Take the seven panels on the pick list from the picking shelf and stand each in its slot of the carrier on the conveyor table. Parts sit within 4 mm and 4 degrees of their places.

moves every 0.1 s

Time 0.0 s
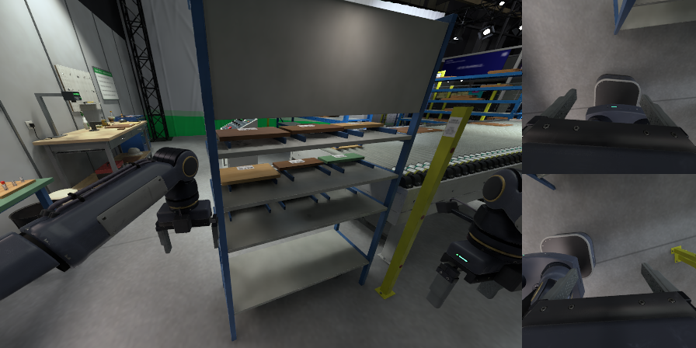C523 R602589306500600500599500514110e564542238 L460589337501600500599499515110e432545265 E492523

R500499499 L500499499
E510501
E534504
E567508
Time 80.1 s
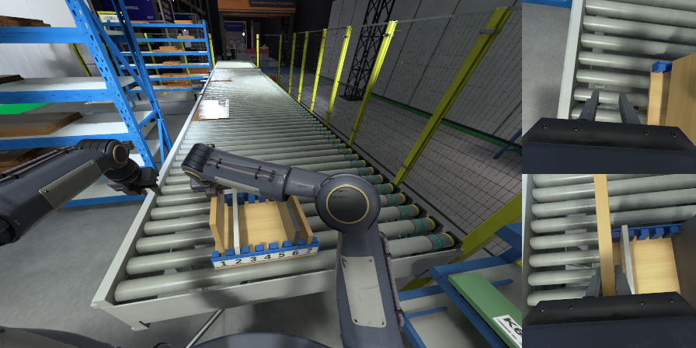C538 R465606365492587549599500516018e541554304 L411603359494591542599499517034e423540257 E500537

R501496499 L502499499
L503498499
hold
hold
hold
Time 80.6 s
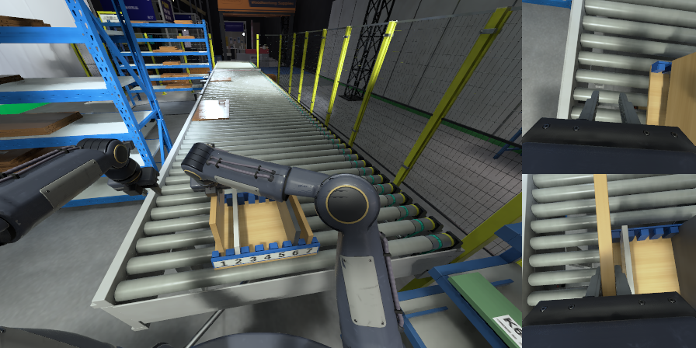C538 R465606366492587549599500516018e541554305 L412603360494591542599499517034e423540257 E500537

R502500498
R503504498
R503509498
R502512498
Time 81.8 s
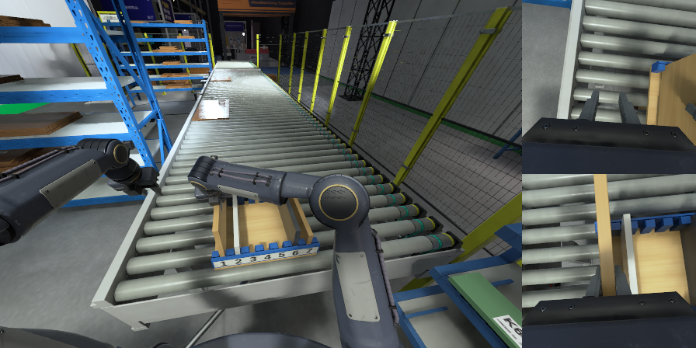C538 R465620366493589544599500516018e540558308 L412603360494591542599499517034e423540257 E500537

R502515501
R501513500
R500510499
R501507499
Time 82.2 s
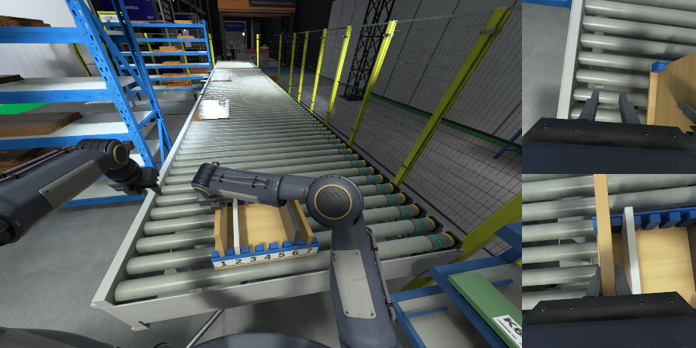C538 R465626367493590543599500515018e540560310 L412603359494591542599499517034e423540257 E500537

R501502499500500500500
hold
hold
R501502499501500500516
hold
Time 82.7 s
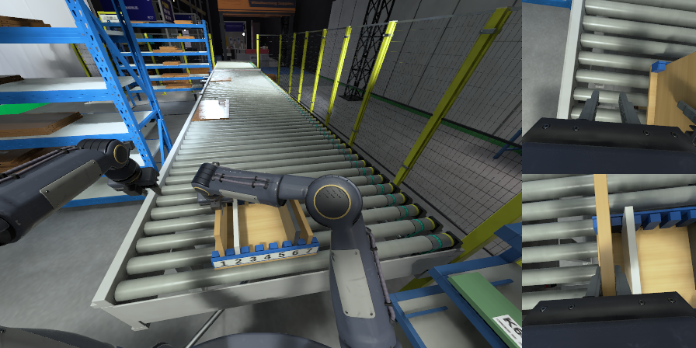C537 R465626367493590543599500516018e539560310 L411603360494591542599499517034e423540257 E500537

hold
hold
hold
hold
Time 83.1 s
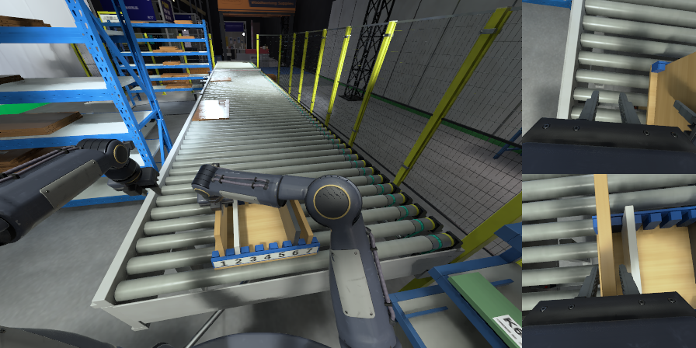C537 R465626367493590543599500516034e539560310 L412603360494591542599499517034e423540257 E500537

R502497499
R502492499
R501483499
R500474499
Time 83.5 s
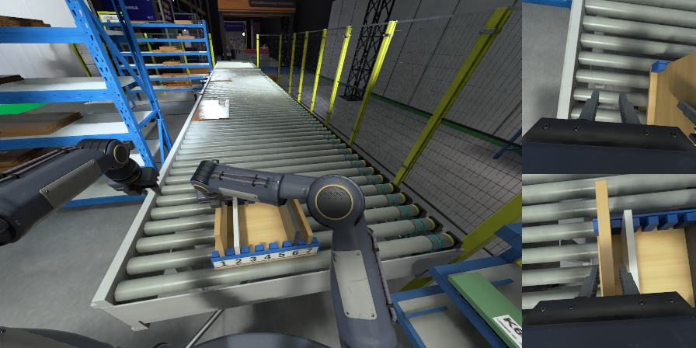C537 R465622367493590543599500516034e540559309 L412603360494591542599499517034e423540257 E500537

R502465499e501497497
R504456498
R512453497
R522454496
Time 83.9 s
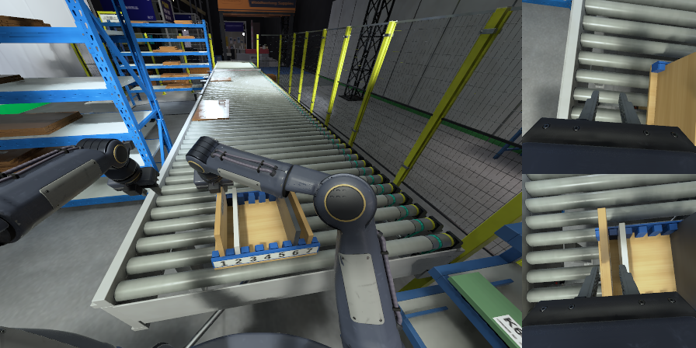C537 R468604367493590543599500516034e541556306 L412603360494591542599499517034e423540257 E500537

R534458496
R541463496
R546470495
R549477494499500500500
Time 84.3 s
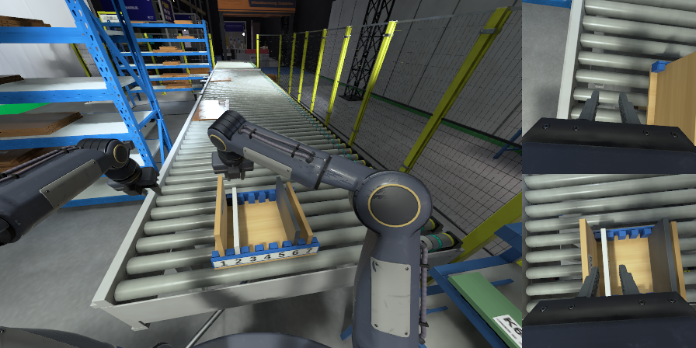C537 R485589365493590543599500516034e554549300 L412603360494591542599499517034e423540257 E500537

R552484494e540490483
R554489494e541492480
R553495494
R553499495
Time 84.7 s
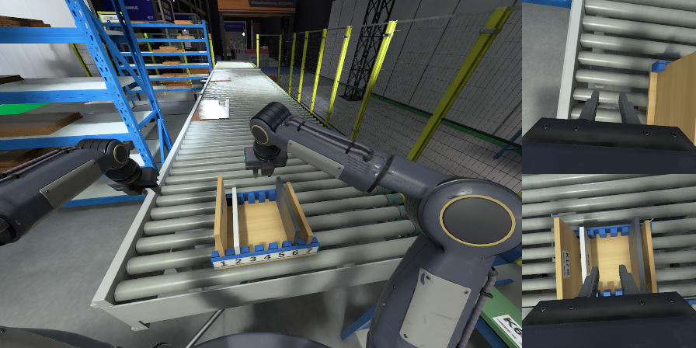C537 R508586363493590543599500516034e571545290 L411603360494591542599499517034e423540257 E500537

R552503496499499500500
R555507496
R555509495
R555510495500500499500
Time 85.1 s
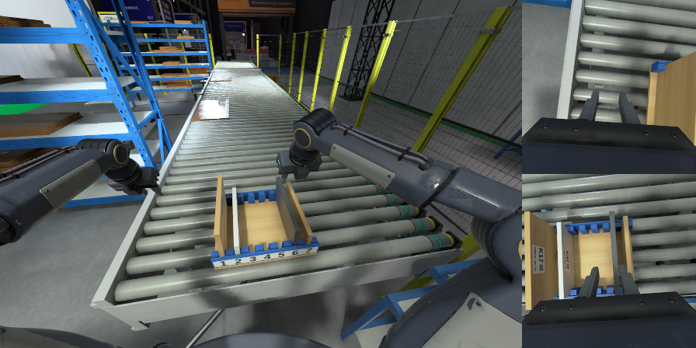C537 R530589362492590542599501517034e582543277 L411603360494591542599499517034e423540257 E500537

R555511495
R554513495
R551513495
R544512495
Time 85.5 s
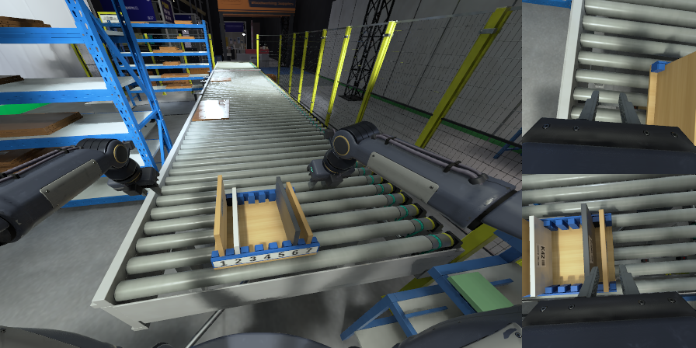C537 R553595361493590542599500517034e586541264 L411603360494591542599499517034e422540257 E500537

R535510496
R523506498
R513503499
hold
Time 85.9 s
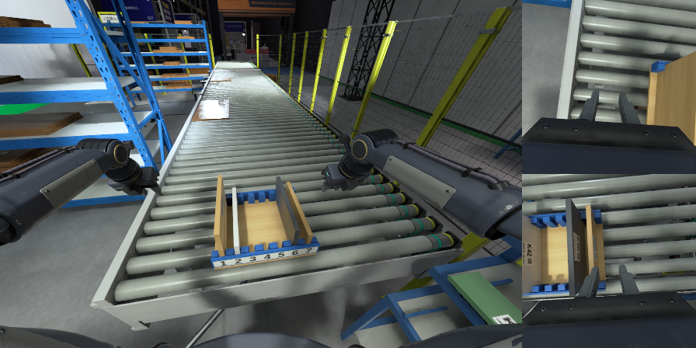C537 R561597360493590542599500517034e586540260 L411603360494591542599499517034e422540257 E500537

R501499499
R500499499500499500500
hold
R500499499500500500500
B499500498
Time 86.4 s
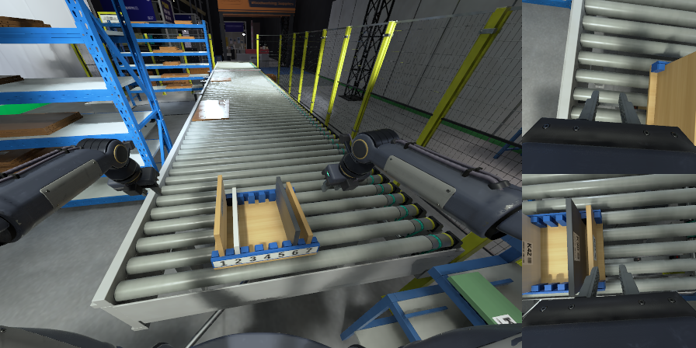C537 R561597360492590542598500518034e587540260 L411603360494591542599499517034e422540257 E500537

B496498492
B492496484
B487494475
B483493465
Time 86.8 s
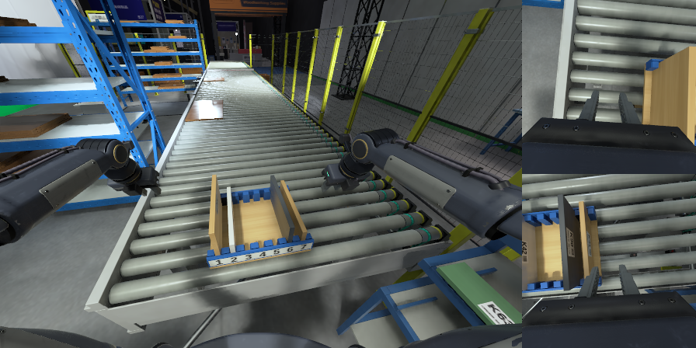C538 R561597360493591542598500518034e587540259 L411603359494591542599499517034e423540257 E500537

B479491457
B475490450
B471489444
B468488436
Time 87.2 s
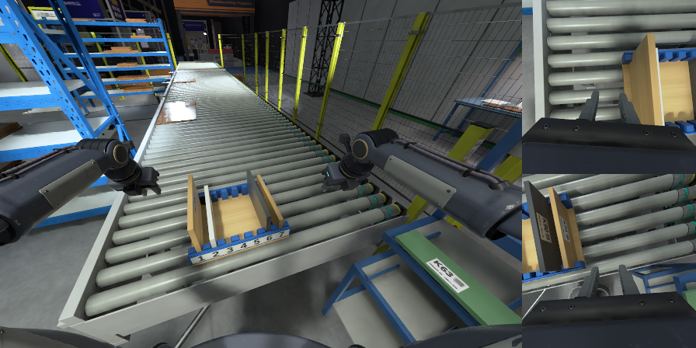C538 R561597360493591542598500518034e587540259 L411603359494591542599499517034e423540257 E500537

R501499498 B465486431
B463486427
B461485422
B460485419
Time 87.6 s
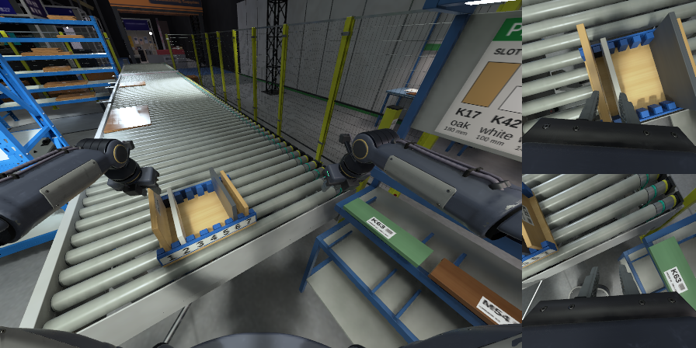C537 R561597360493591542598500518034e586540259 L411603360494591542599499517034e422540257 E500537

B459484418
B458484417
B457484416
B458485417
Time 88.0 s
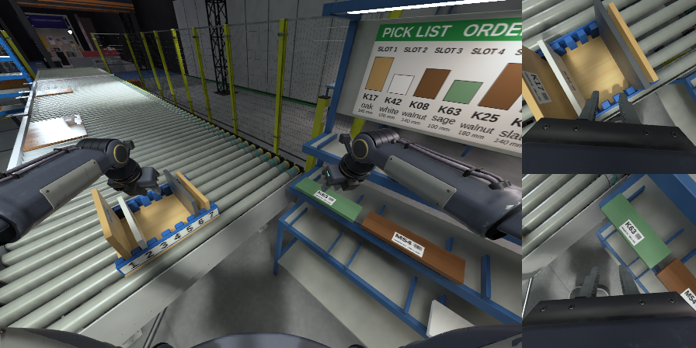C537 R561597360492590542598500518034e586540259 L411603360493591542599499517034e422540257 E500537

B459485420
B461485423
B464486428
B466487431
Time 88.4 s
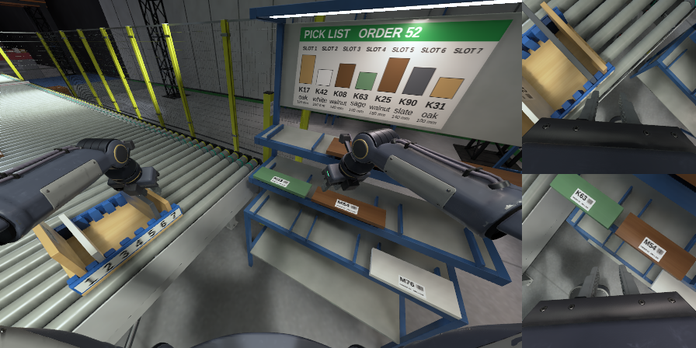C537 R561597360492590542598500518034e586540260 L411603360493591542599499517034e422540257 E500537

B469488438
B472489445
B475490451
B479491457
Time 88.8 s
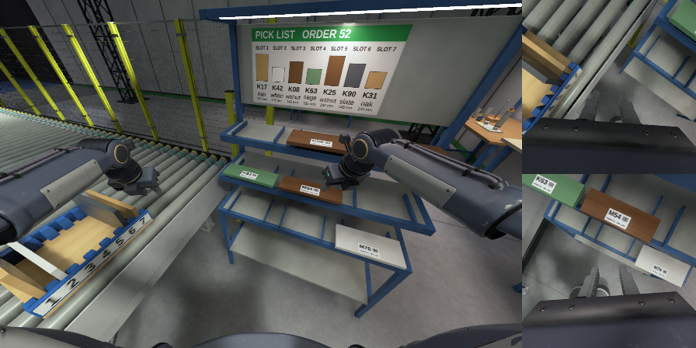C537 R561597361492590542598500518034e586540260 L411603360493591542599499517034e422540258 E500537

B484493466
B488495476
B492497484
hold
